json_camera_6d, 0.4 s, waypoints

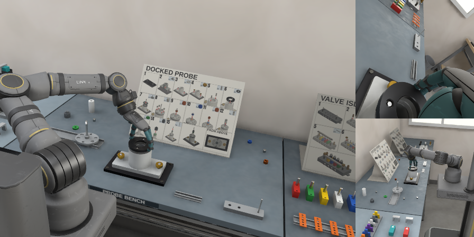R -126 81 1132, -7 86 50, 79 35 -51, 78, tips 13 -6 104, 18 85 106, 4 85 105. Base. Camera 1592, 9 -87 -48
{"arm": {"position": [-0.126, 0.081, 1.132], "rotation": [0.613, -0.360, 0.704, 0.787, 0.353, -0.506], "gripper": 0.078, "thumb": [0.013, -0.006, 0.104], "index": [0.018, 0.085, 0.106], "middle": [0.004, 0.085, 0.105]}, "base": [0.000, 0.000, 0.000]}

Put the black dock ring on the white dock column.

{"arm": {"position": [-0.128, 0.090, 1.137], "rotation": [0.613, -0.360, 0.703, 0.787, 0.353, -0.506], "gripper": 0.071, "thumb": [0.012, -0.003, 0.105], "index": [0.018, 0.084, 0.106], "middle": [0.004, 0.085, 0.105]}, "base": [0.000, 0.000, 0.000]}
